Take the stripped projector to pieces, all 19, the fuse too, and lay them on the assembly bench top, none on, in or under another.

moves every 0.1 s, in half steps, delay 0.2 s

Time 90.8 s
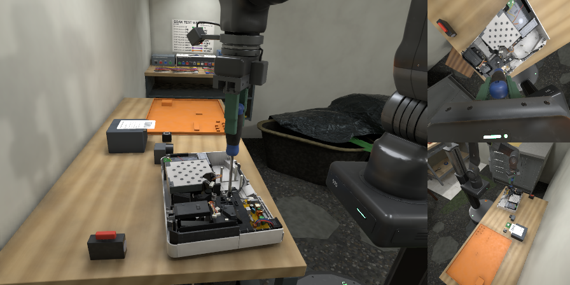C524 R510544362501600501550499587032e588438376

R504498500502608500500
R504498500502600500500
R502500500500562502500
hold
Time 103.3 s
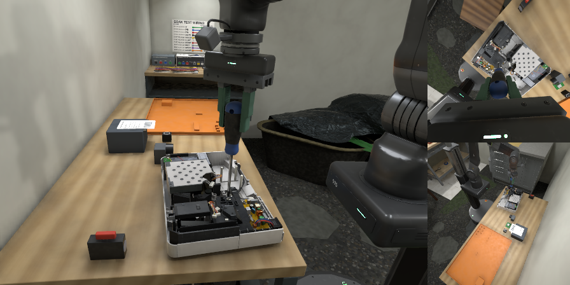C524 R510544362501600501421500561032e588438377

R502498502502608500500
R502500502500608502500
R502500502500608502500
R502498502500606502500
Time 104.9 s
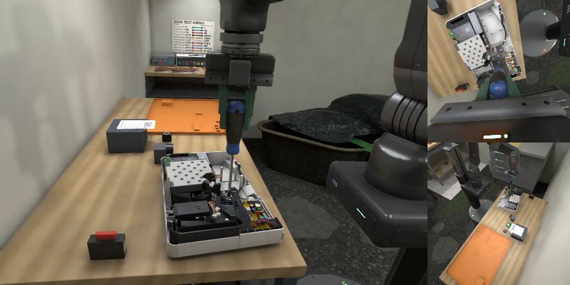C524 R510544363501600501600499495032e588438377

R502496502
R503496514500498500500
R506498528500496500500
R509500533500494500500
R508500531500494500500
R506512520500494500500
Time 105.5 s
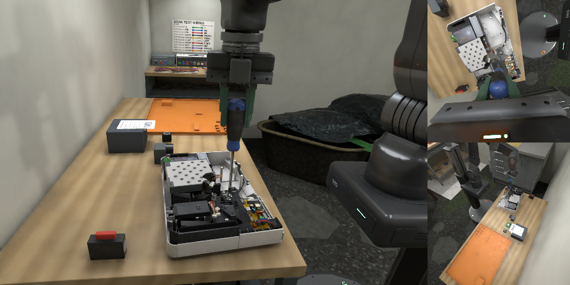C524 R511544366501600501600499497032e589437378

R504522506
R502516500502498500500
R502504500
hold
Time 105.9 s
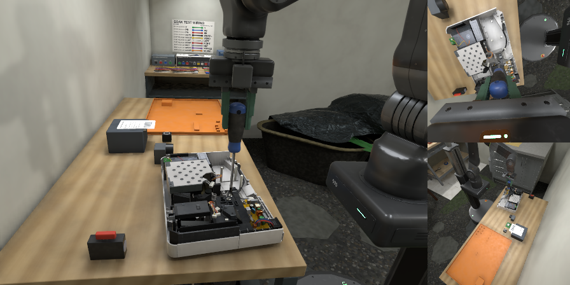C524 R512547370501600501600499500032e588437379

hold
R502504502
R502508502
R502510502
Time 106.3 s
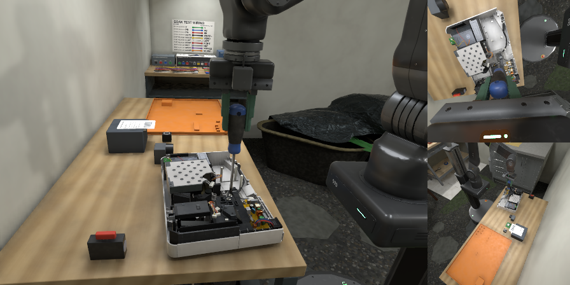C524 R512547370501600501600499501032e588437378

R502510502498492500500
R502508502500456500500
R502506502500416500500
R500506502500398498500
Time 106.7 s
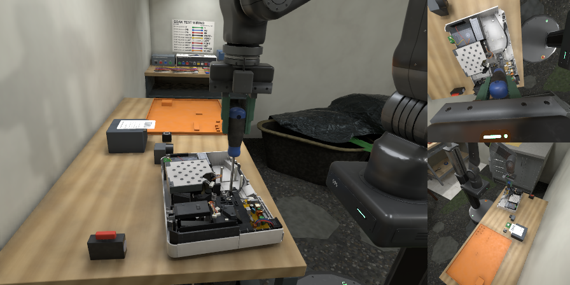C524 R512549370501600500600499508032e587438378

R500506500500394498500
R502506500500392500500
R502506502500392500500
R502506502500394500500
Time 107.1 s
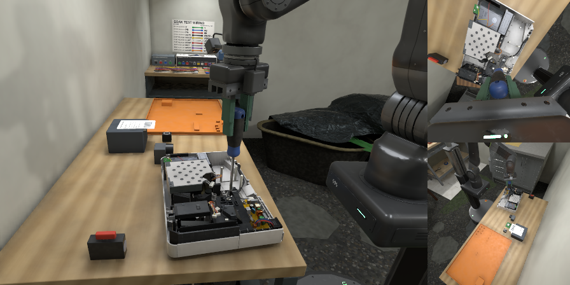C524 R511549370501600500575499567032e587438378

R500506502500394498500
R500506500500394498500
R502506500500394500500
R504506500500394500500
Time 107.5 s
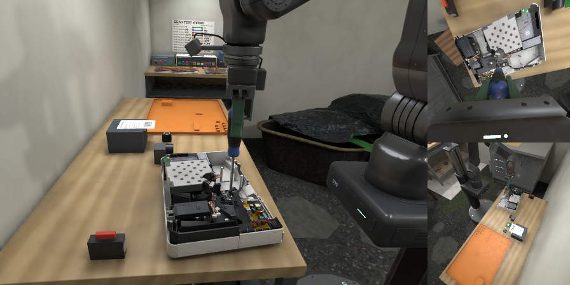C524 R511549370501600500493500600032e587438378

R504506500500394500500
R502506502500394498500
R502506502500394498500
R502506502500394498500
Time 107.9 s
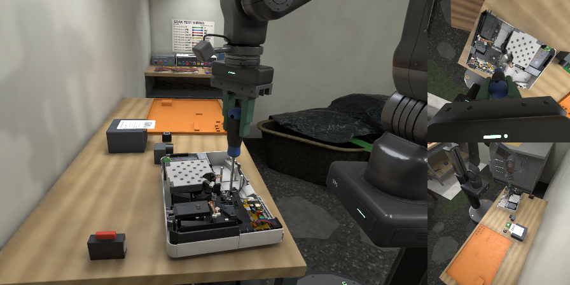C524 R512549370500600500431500572032e587438378

R502506500500394500500
R502506502500394500500
R502504502500394500500
R500504502500396500500
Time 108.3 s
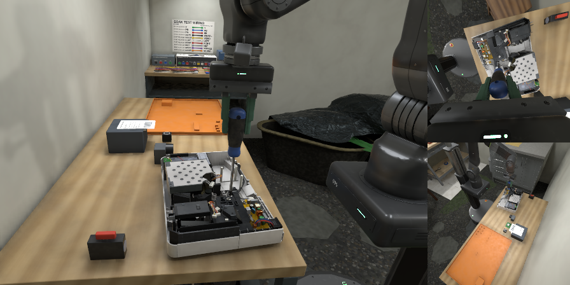C524 R512549370500600500400500490032e587438378

R500504502502394500500
R500504502502394500500
R500504502500394500500
R500504502500394500500
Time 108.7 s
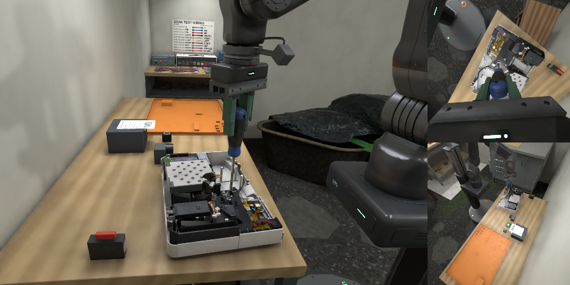C524 R512549370501600500437500422032e587438378

R500504502500402500500
R500504500502438500500
hold
hold
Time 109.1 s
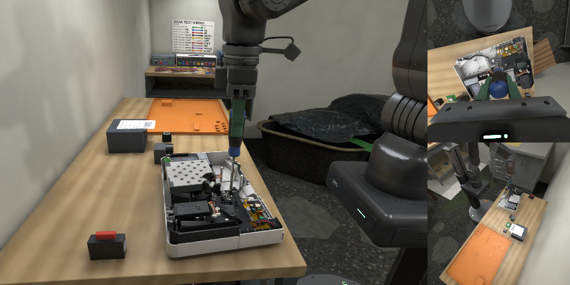C524 R512549370501600500505500400032e587438378

hold
R502500504
R502496504
R502490504
R502488502502506500500
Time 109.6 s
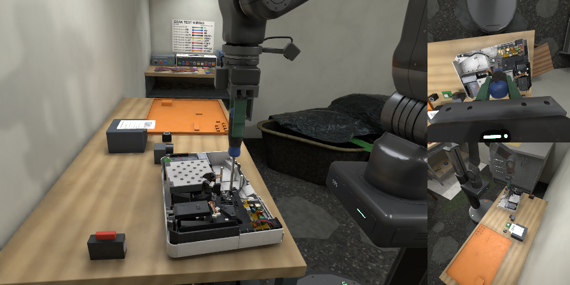C524 R512549370501600500509500400032e587438378

R502492500502544502500
R502496500500586502500
R502498500500604500500
R500500500500606500500
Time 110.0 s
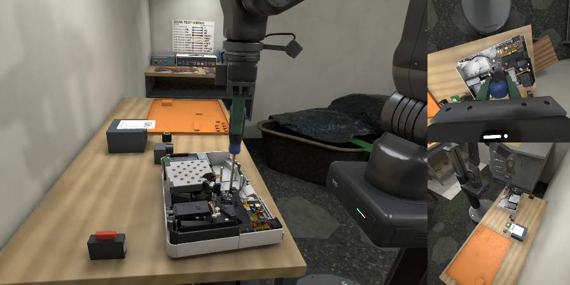C524 R512547370501600501486501401032e588437379

R500500500502608502500
R502498502502608502500
R502498502500608500500
R500498502500608500500
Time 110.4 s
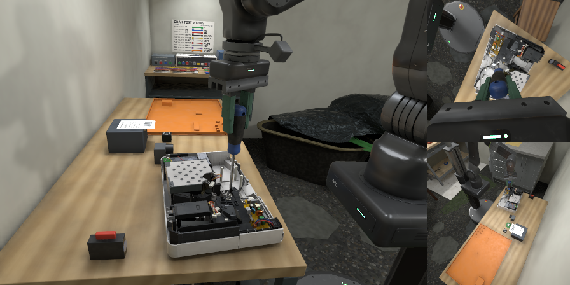C524 R512547370501600501418501442032e588437379

R500498502500608500500
R502498502500606502500
R502498500502606502500
R502498500502608500500
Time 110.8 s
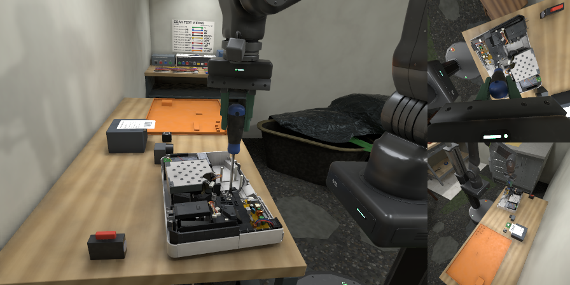C524 R511547370501600500402501521032e588437379

R502498500500608500500
R502498500500608500500
R502498500500608502500
R502500500500608502500
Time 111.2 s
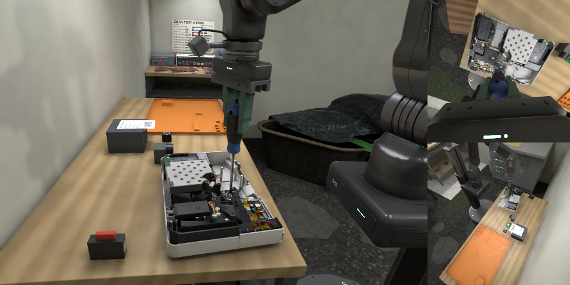C524 R511547370501600501448500585032e588437379

R504498500500608500500
R502498502500608500500
R500500502502608500500
R502500502502606500500
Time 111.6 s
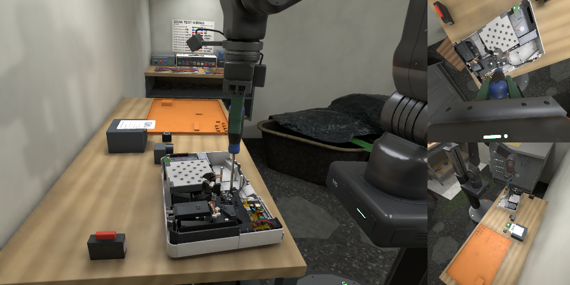C524 R512547370501600500527499596032e588437379

R502498500500606502500
R502498500500608502500
R502498500500608502500
R502500500500600502500
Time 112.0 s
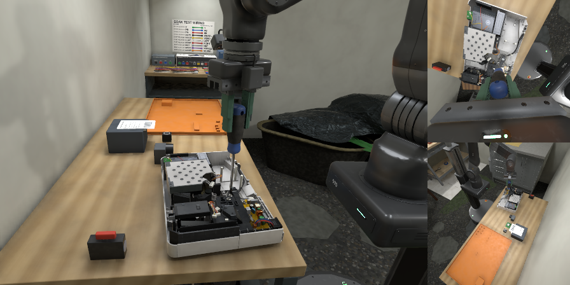C524 R512547370501600501589499546032e588437379

R502498500500562500500
R502498502500522500500
hold
hold
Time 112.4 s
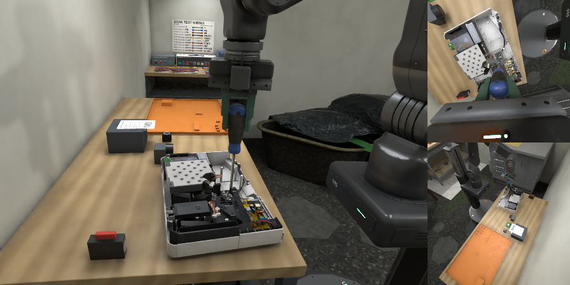C524 R512547370501600500599499490032e588437379

R502504500
R502510498
R502510500
R502508502500494500500
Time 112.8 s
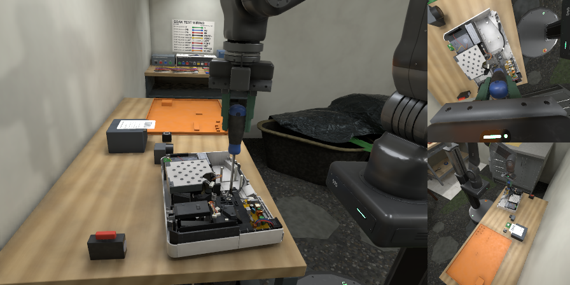C524 R512548370501600500599499489032e588437379

R500506502500456500500
R500506502500414498500
R500504502500396498500
R502504502500392500500
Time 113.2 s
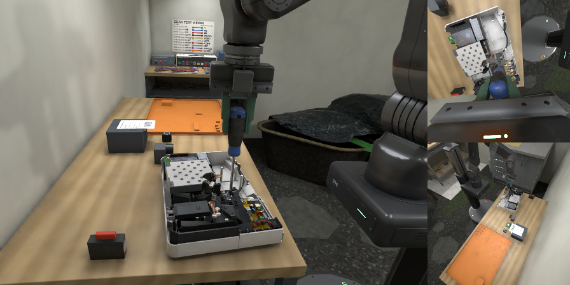C524 R512549370501600500599499512032e587438378

R502504500500390500500
R500506500500390500500
R500506502500392500500
R502506502500392500500
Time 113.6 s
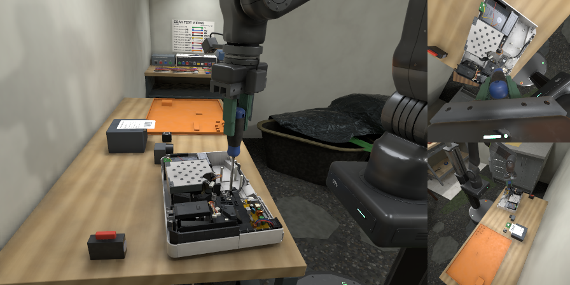C524 R512549370501600500559499581032e587438378

R502506500500392500500
R502506500500392500500
R502506500500390498500
R502504500500390498500
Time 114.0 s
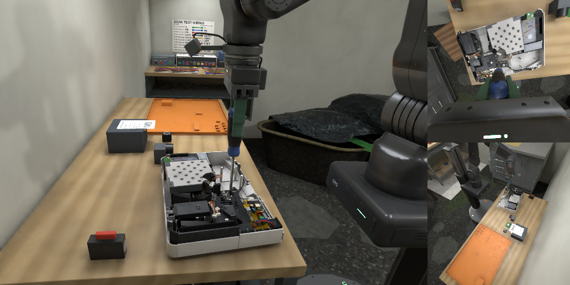C524 R512549370500600500482500598032e587438378

R502504502500392500500
R502504502500392500500
R502506502500390500500
R502506500500390498500
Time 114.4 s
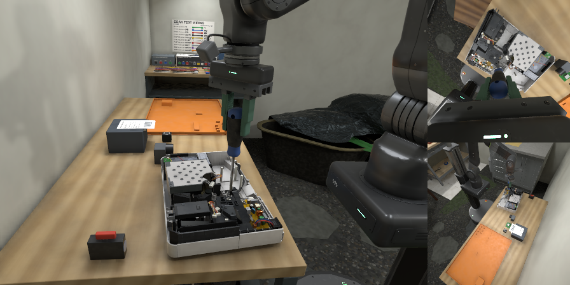C524 R512549370500600500416500554032e587438378

R502506500500392500500
R502506502500392500500
R502506502500392500500
R502506502500392500500
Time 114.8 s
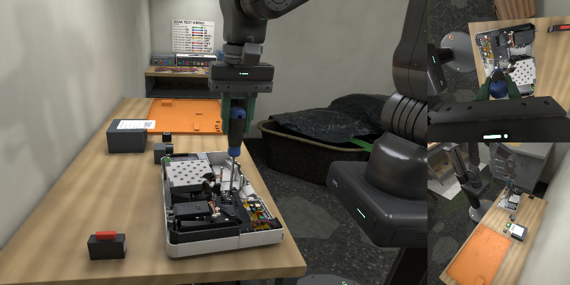C524 R512548370501600500401501486032e587438378

R500506500500390500500
R500506500500390500500
R500506502500392500500
R502506502500400500500
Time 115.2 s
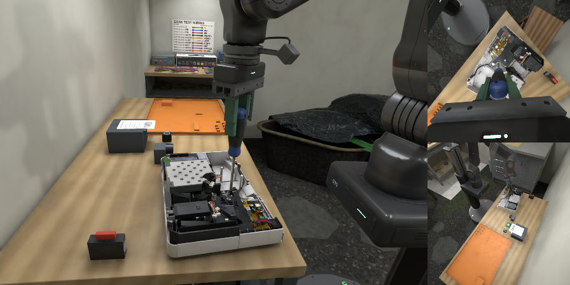C524 R512548370501600500452500412032e587438378

R502506502500436500500
hold
hold
hold
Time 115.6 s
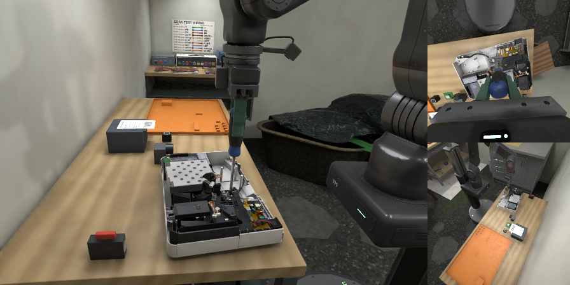C524 R512548370501600500508500400032e587438378

R500500502
R502496502
R502490502
R502488502502506500500
R500490500502544500500
R500496500500586500500
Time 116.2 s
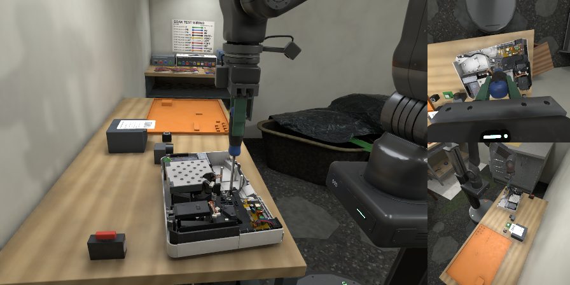C524 R512548370501600500508500400032e588437379

R502498500500604502500
R502500502502606502500
R502498502502606500500
R502498500500608500500
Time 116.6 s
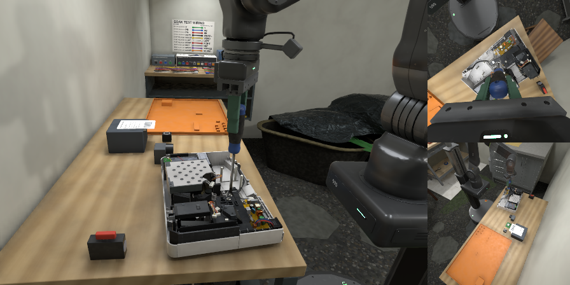C524 R512547370501600500456501410032e588437379

R502498500500608502500
R502500500502608502500
R502500500502608500500
R502500500500608500500
